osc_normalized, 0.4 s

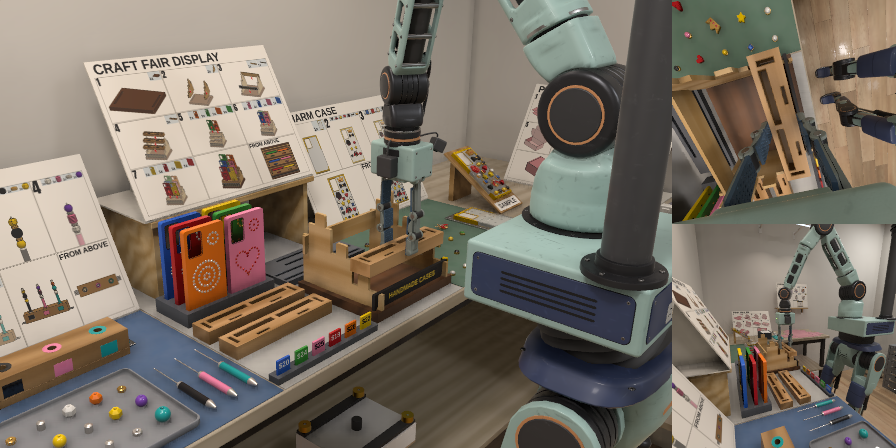R 399 -94 115, 0 0 -100, -100 0 0, 44. Base. Camera -320 854 575, 64 -69 -34, -73 -68 0

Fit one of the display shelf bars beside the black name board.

[0.011, 0.002, -0.020, 0.000, 0.000, 0.000, 0.50, 0.000, 0.000, 0.000]
